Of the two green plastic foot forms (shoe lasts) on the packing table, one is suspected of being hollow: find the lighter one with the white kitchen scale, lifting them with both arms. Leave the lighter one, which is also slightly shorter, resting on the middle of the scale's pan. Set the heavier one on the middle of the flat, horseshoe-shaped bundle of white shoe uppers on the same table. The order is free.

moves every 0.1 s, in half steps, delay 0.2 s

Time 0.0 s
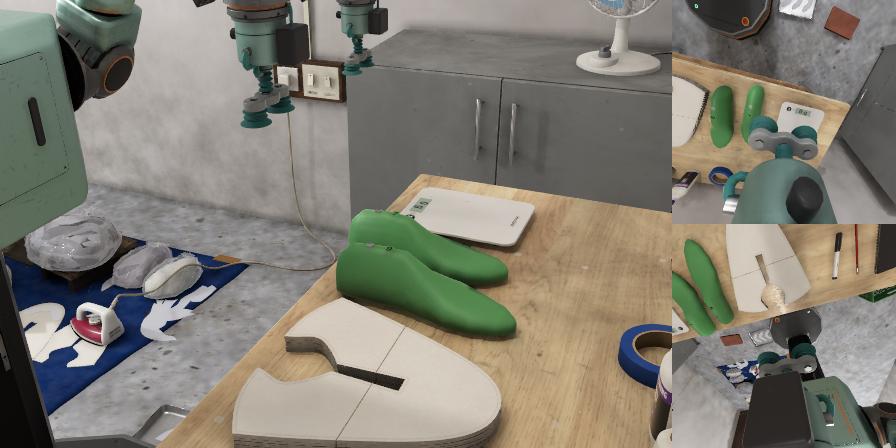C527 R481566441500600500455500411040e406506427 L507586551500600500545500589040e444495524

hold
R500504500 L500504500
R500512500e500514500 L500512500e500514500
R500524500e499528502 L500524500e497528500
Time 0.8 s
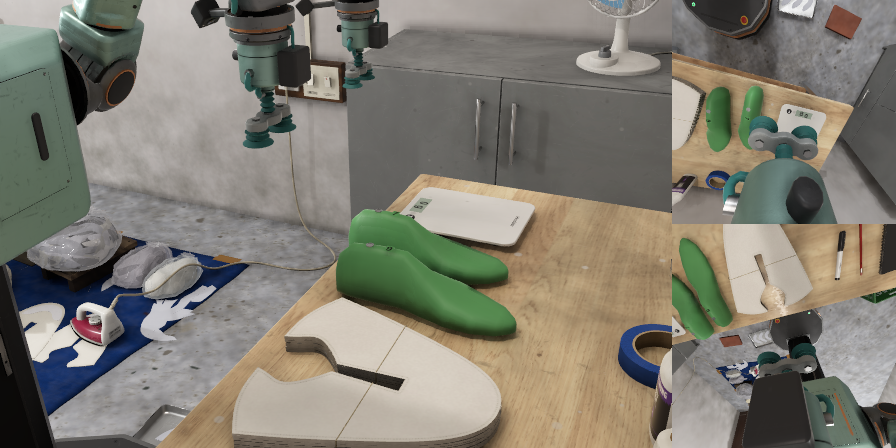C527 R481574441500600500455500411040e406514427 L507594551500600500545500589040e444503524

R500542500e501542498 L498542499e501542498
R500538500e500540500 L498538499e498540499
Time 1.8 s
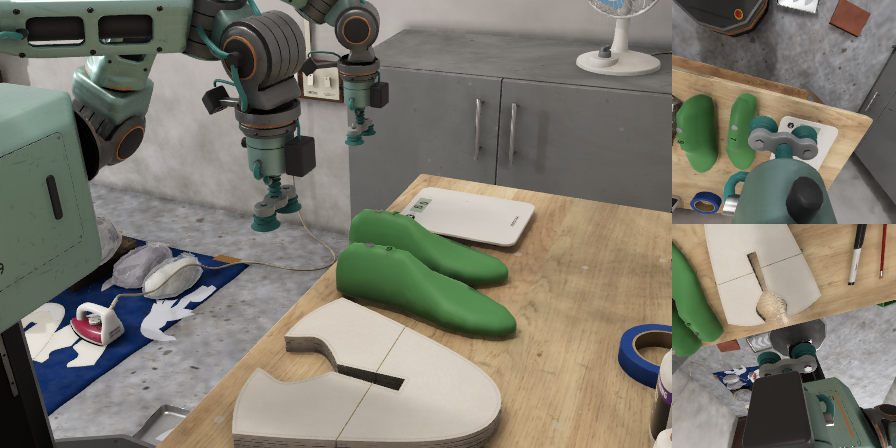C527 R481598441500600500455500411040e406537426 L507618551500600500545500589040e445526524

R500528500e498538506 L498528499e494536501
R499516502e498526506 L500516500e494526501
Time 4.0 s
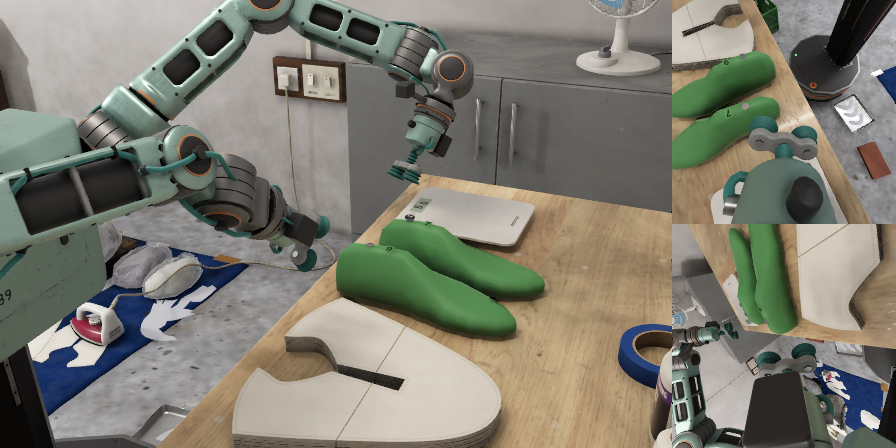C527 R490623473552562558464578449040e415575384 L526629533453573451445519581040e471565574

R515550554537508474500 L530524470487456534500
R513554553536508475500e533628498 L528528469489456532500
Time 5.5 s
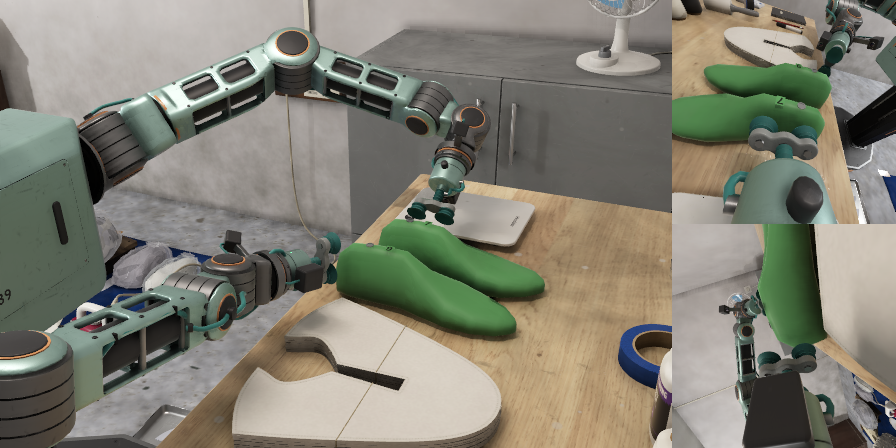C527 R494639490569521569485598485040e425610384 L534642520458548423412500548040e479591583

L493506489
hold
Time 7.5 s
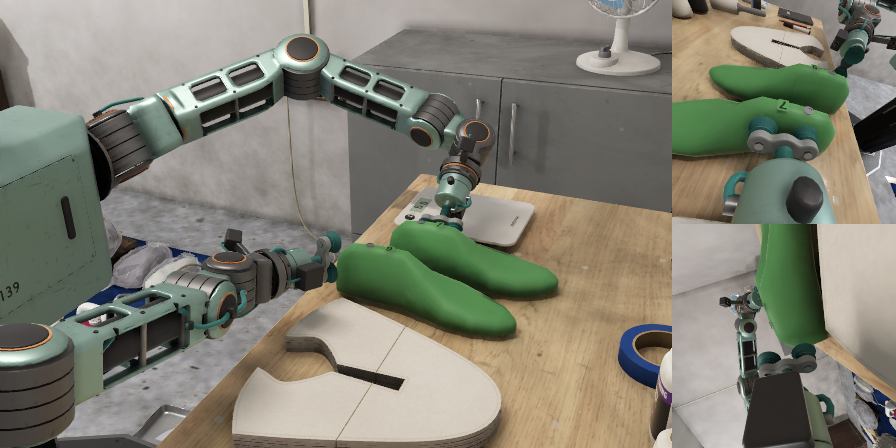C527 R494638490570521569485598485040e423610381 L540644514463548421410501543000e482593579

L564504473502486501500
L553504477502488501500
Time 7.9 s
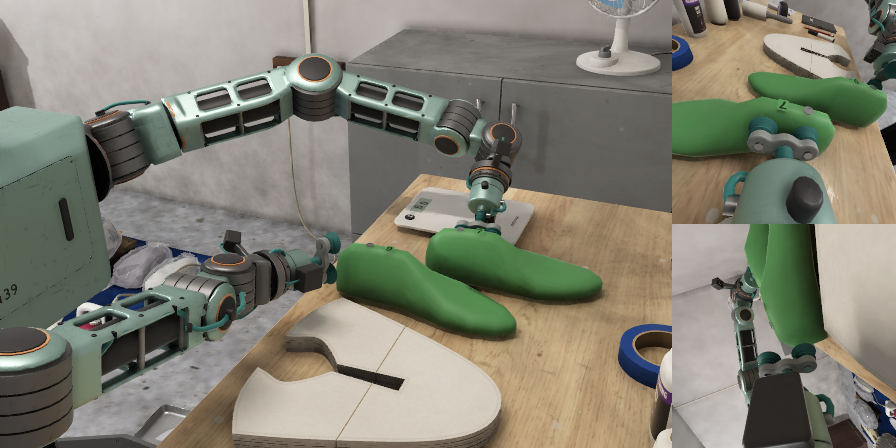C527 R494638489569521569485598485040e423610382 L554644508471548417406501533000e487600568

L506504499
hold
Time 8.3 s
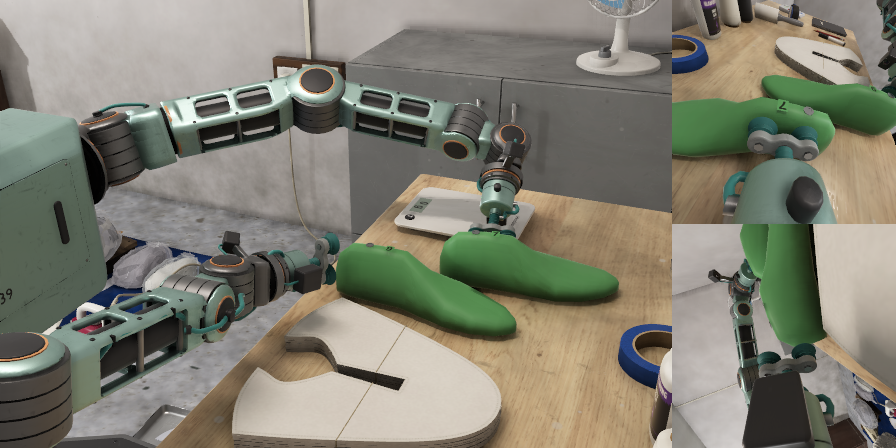C527 R494638489570521569486598485040e424610383 L556644506473549417405500531040e489603565

hold
hold
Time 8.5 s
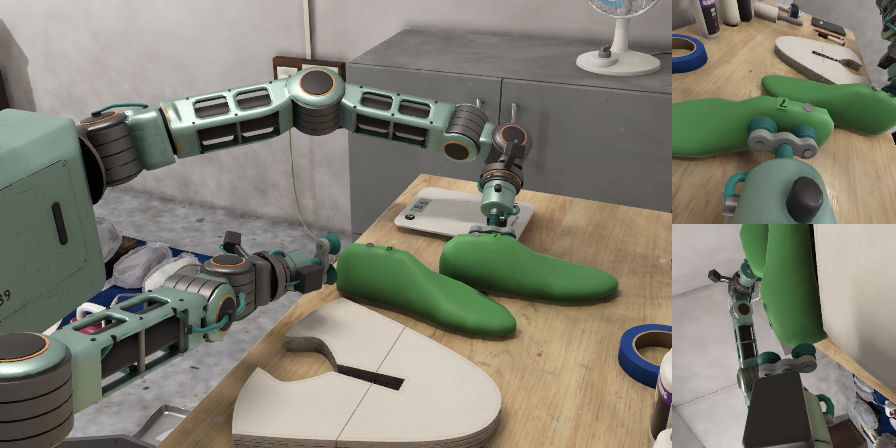C527 R494639490569521569485598485040e425610384 L556645507473548417405500531040e489603565

hold
hold
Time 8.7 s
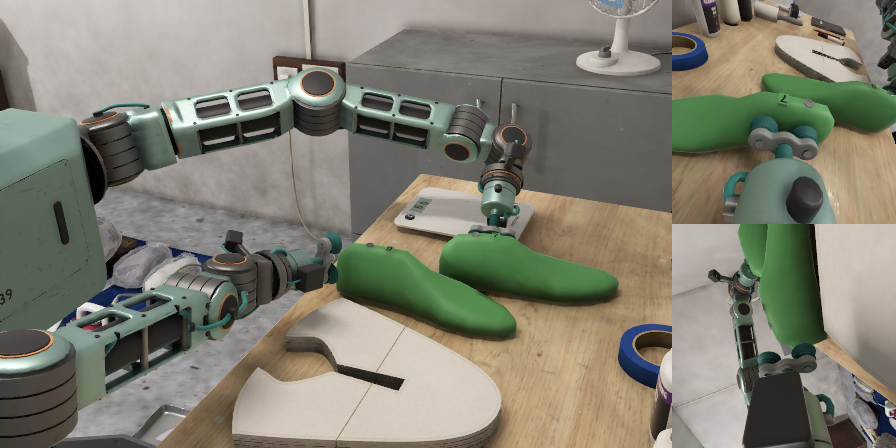C527 R494639490569521569485598485040e425610384 L556645507473548417405500531040e489603565

hold
hold
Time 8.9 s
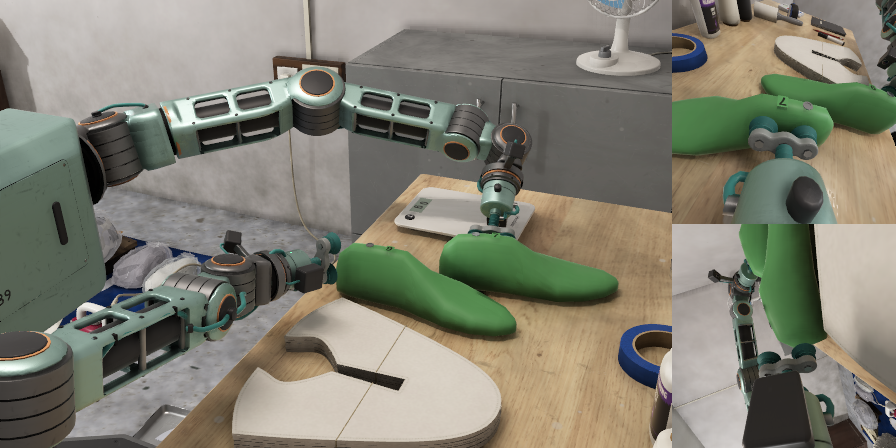C527 R494639490569521569485598485040e425610384 L556645507473548417405500531040e489603565

hold
L500498500
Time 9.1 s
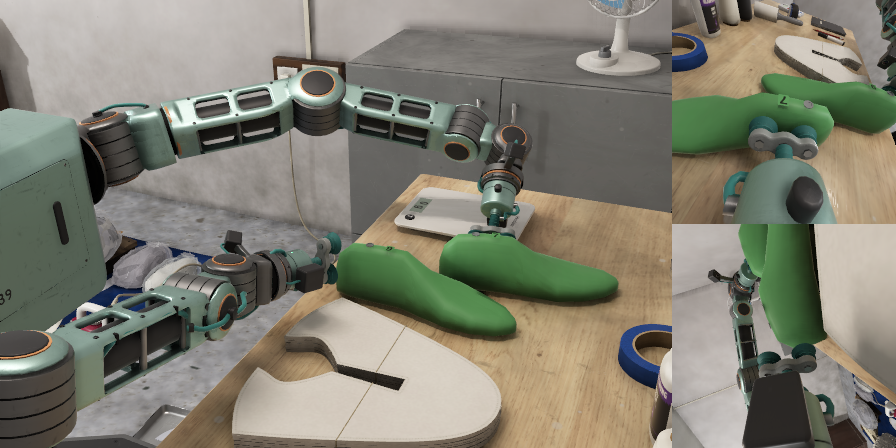C527 R494639490569521569485598485040e425610384 L556645507473548417405500531040e489603565

L500498500
hold
hold
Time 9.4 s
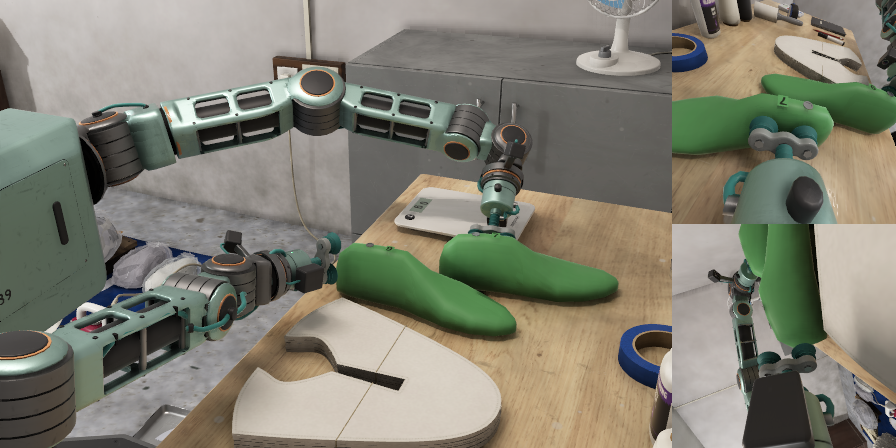C527 R494639490569521569485598485040e425610384 L556644507473548417405500531040e489603565

hold
L502478517
L497456531
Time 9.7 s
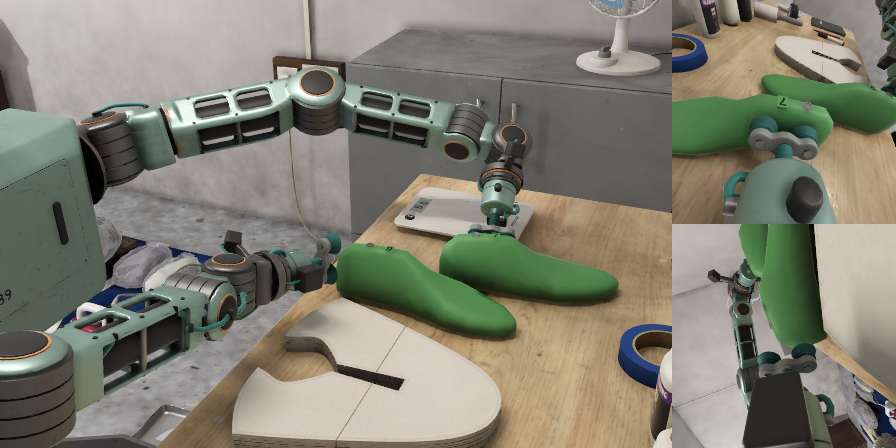C527 R494639490569521569485598485040e425610384 L556644507473548417405500531040e489603565

L468442520500504500500
L438440500500508500500
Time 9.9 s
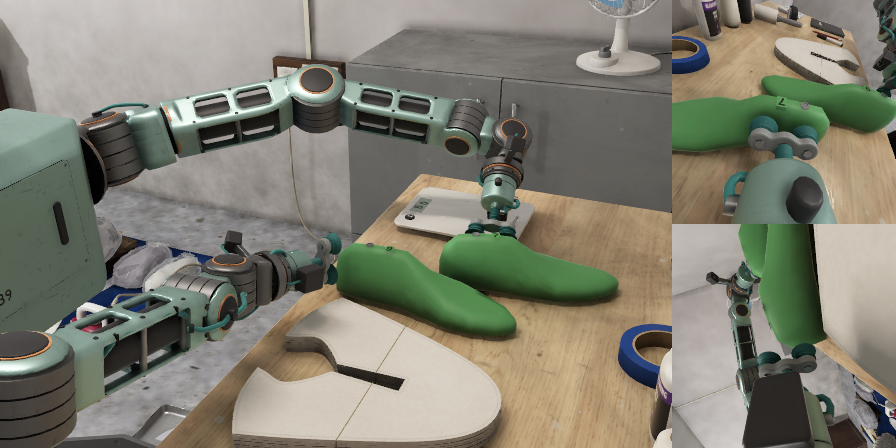C527 R494639490569521569485598485040e425610384 L556640510473548417405500531040e488600567

L417460488500510500500
L405486483500512500500
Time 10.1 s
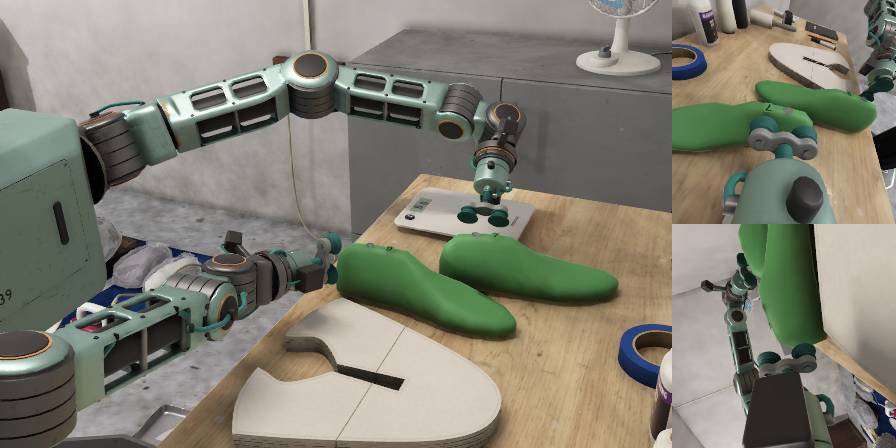C527 R494639490569521569485598485040e425610384 L547632510470548418406500534040e484593573

L400504479500514500500
L403514476502514501500
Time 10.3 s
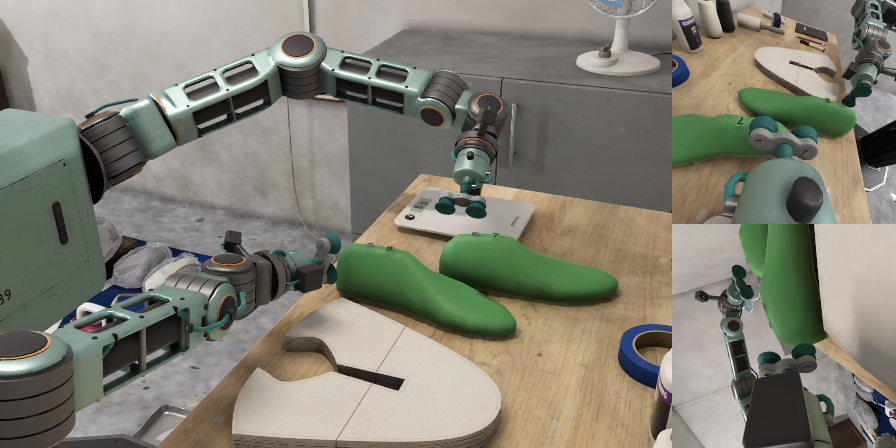C527 R494639490569521569485598485040e425610384 L539631509468548419407501537040e480589580

L422522482502510501500
L445528488500506500500
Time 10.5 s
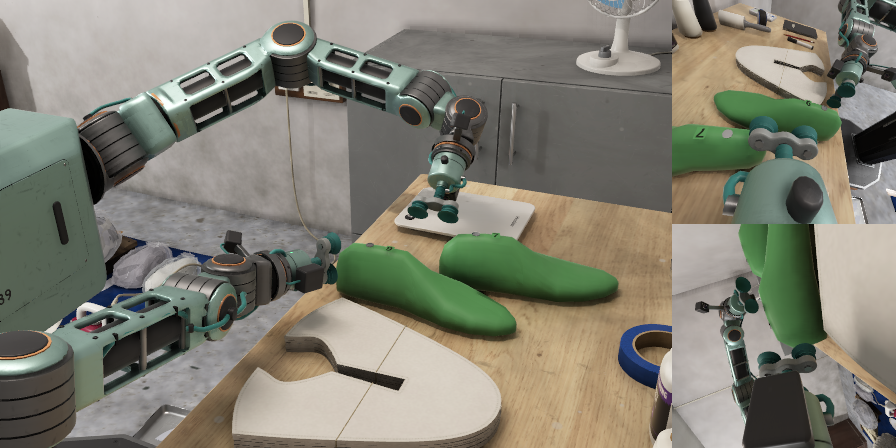C527 R494639490569521569485598485040e425610384 L528633506463549421409500542040e476586585

L471520494500504500500
hold
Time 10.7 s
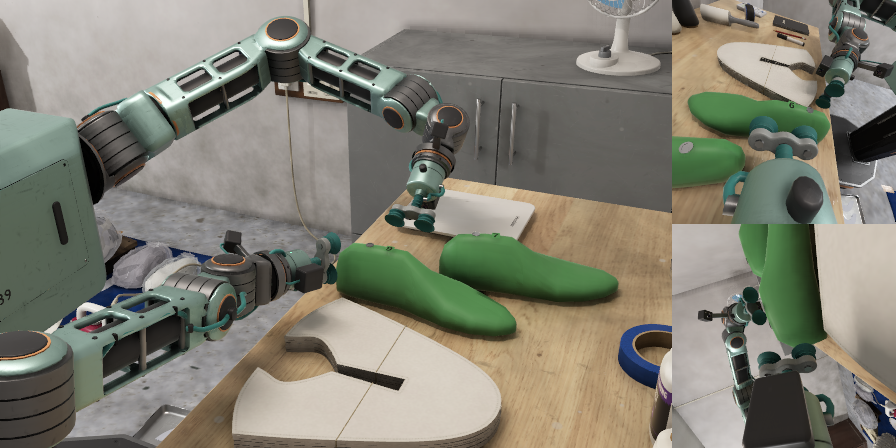C527 R494639490569521569485598485040e425610384 L522636505462549421410500544040e474586587

hold
hold
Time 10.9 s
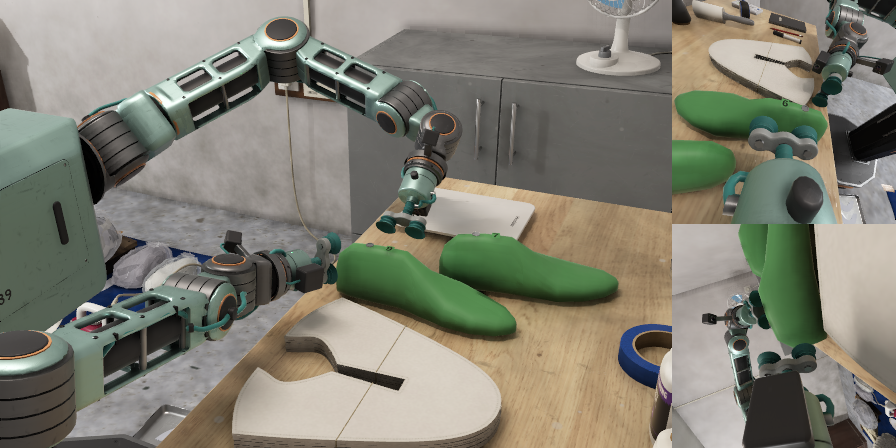C527 R494639490569521569485598485040e425610384 L521636505461549422410500544040e474586588

hold
hold
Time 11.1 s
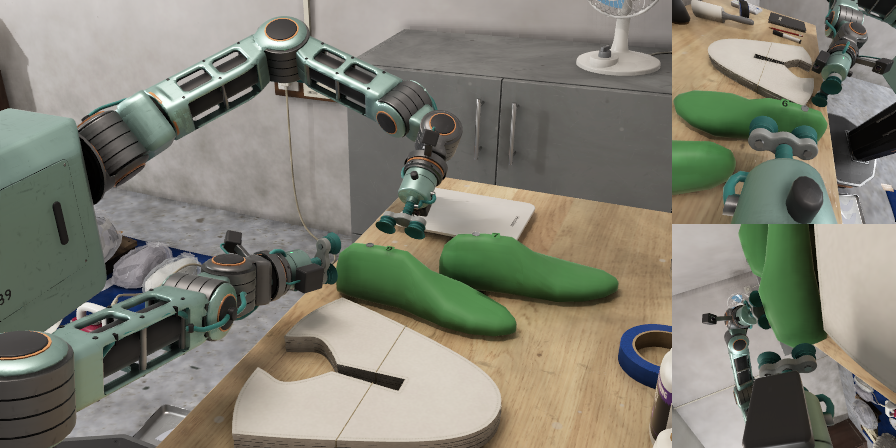C527 R494639490569521569485598485040e425610384 L521636505461549422410500545040e474586588

L500502500
hold
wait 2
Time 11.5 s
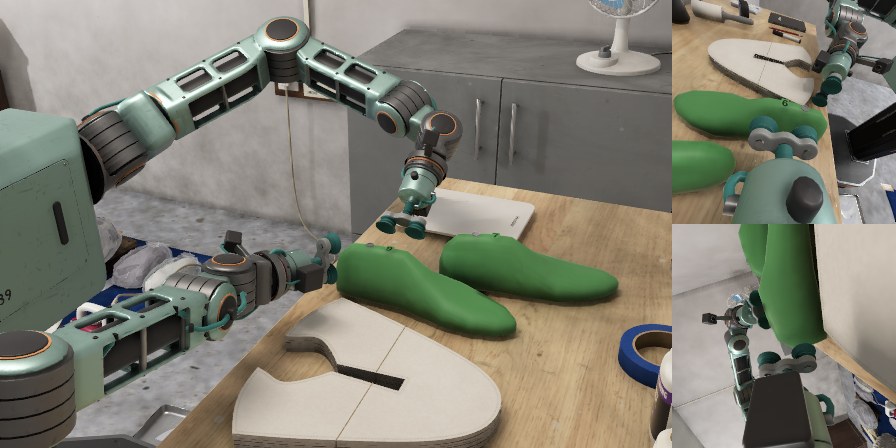C527 R494639490569521569485598485040e425610384 L521637505461549422411500545040e474586587

L493520486
L486538473500502500500
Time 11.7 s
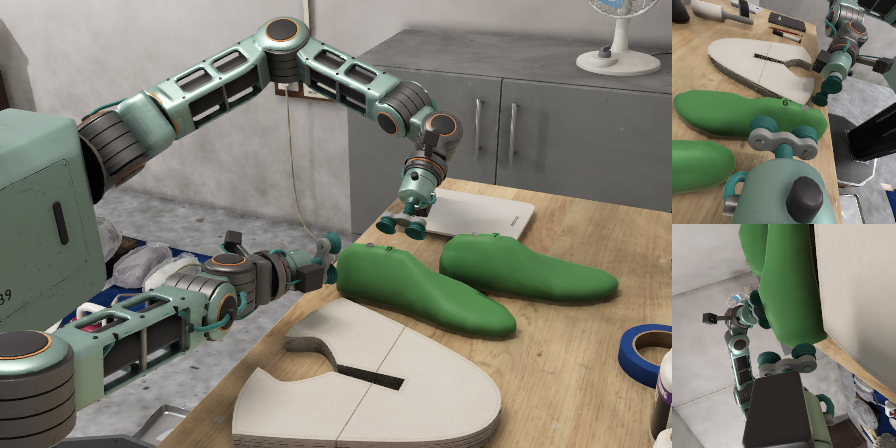C527 R494639490569521569485598485040e425610384 L521637505461549422411500545040e474586587

L487534471
L491518477
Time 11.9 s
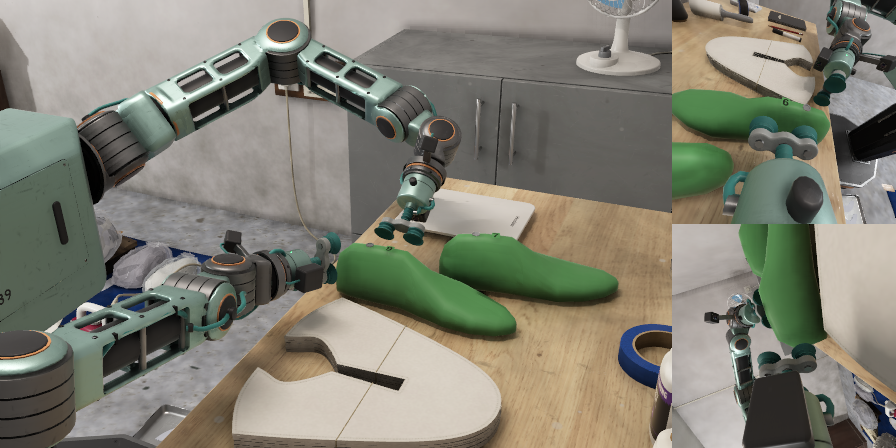C527 R494639490569521569485598485040e425610384 L519641502460549422411500545040e476588586

L493508484
L493506489
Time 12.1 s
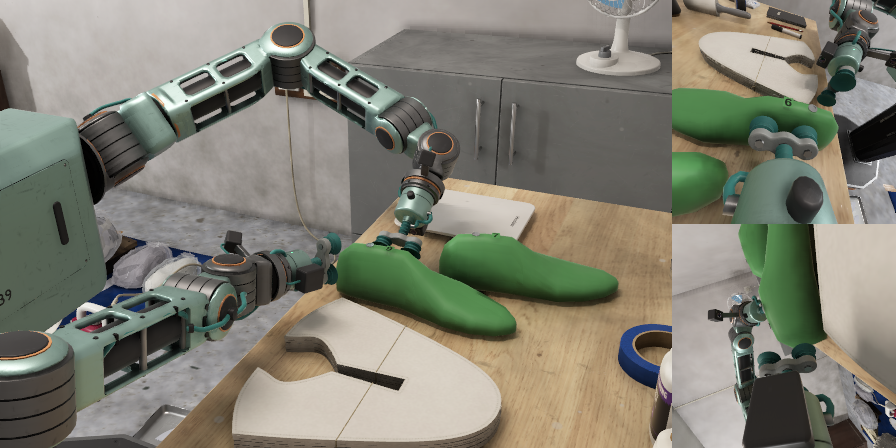C527 R494639490569521569485598485040e425610384 L518643499460549422411500546040e477588585

hold
hold
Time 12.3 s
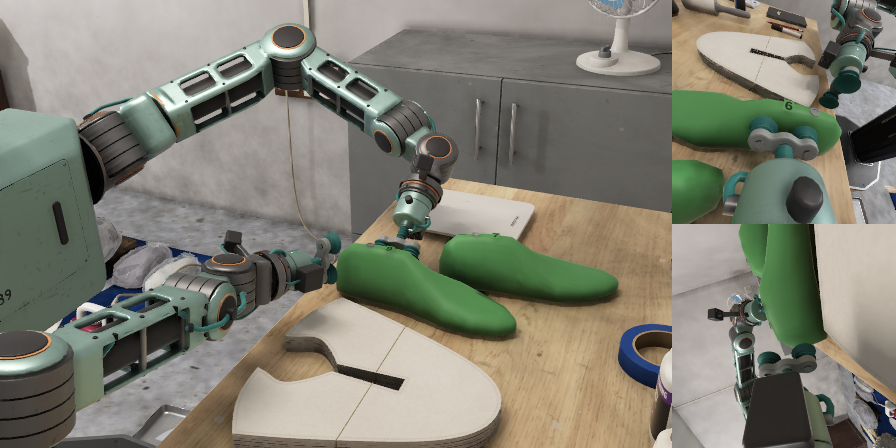C527 R494639490569521569485598485040e425610384 L518644498460549422411500545040e477589585

L500500500500500500460
hold
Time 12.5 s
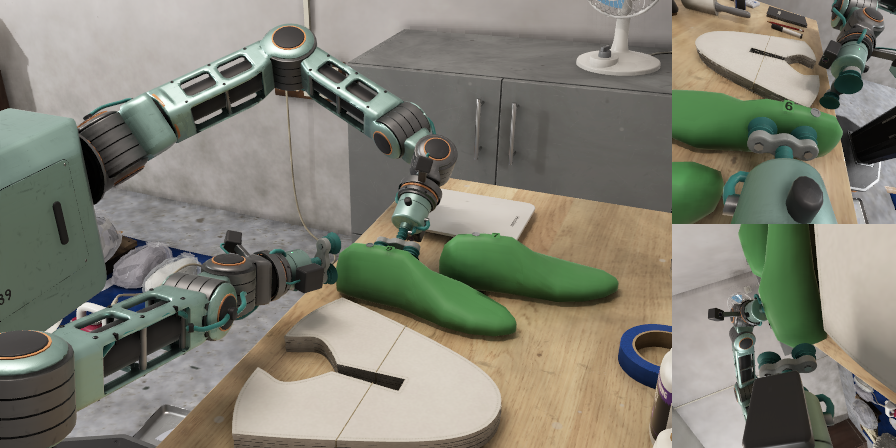C527 R494639490569521569485598485040e425610384 L518644498460549422411500545040e477589585

hold
hold
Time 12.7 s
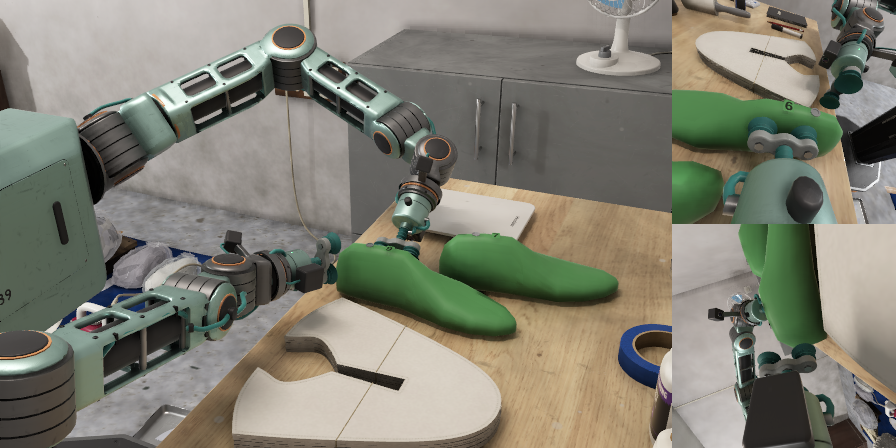C527 R494639490569521569485598485040e425610384 L518644498460549422411500545040e477589585

hold
hold
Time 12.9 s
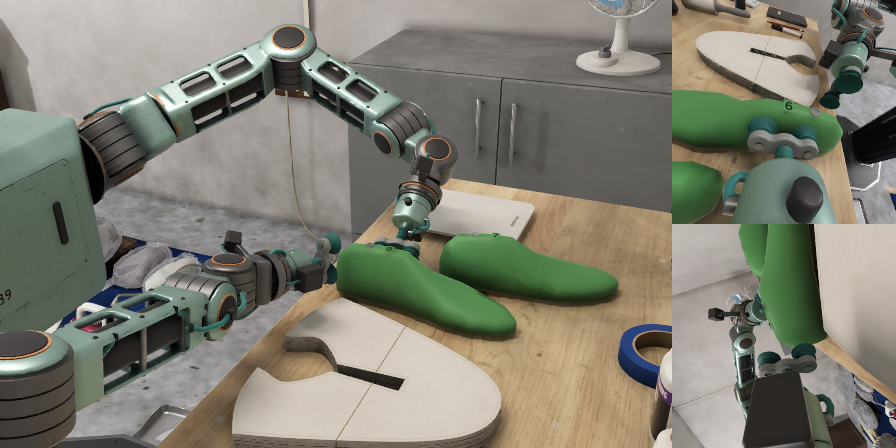C527 R494639490569521569485598485040e425610384 L518644498460549422411500545000e477589585

hold
L498500496
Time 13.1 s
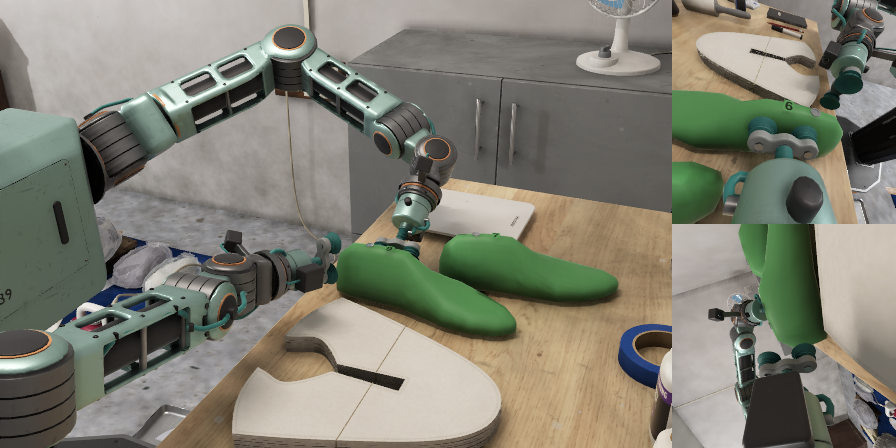C527 R494639490569521569485598484040e424610384 L518644498460548422411500545000e477589585

hold
hold
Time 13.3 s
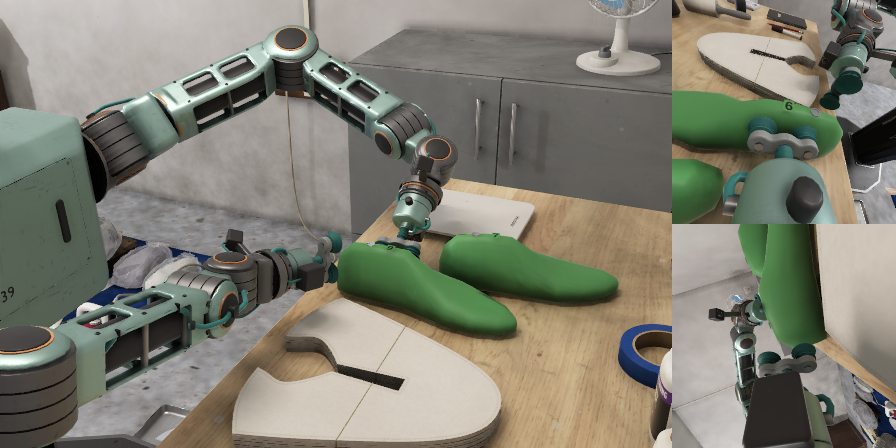C527 R494639491569522569485598484040e424610383 L518644498460547421411500545000e477589585

hold
R511512506
